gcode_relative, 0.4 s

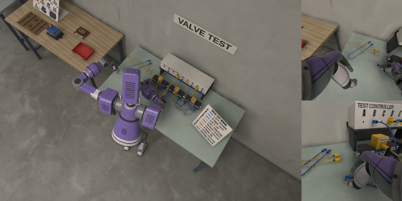R 532 61 34, 40 37 -84, 68 -73 0, 14, tips 15 27 124, 15 68 125, 7 43 74, -10 40 66. L 420 308 243, -17 -59 -79, -85 -32 42, 14, tips 15 -26 124, 15 -68 125, 6 -44 74, -10 -40 66. Base. Camera -591 -366 2198, 39 12 -91, 35 -94 2

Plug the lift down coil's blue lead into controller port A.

T1 G91 G1 X2.9 Y2.6 Z-15.3 A0.0 B0.1 C-0.4 S13.8
T2 G91 G1 X0.0 Y0.0 Z0.0 A0.0 B0.0 C0.0 S14.3
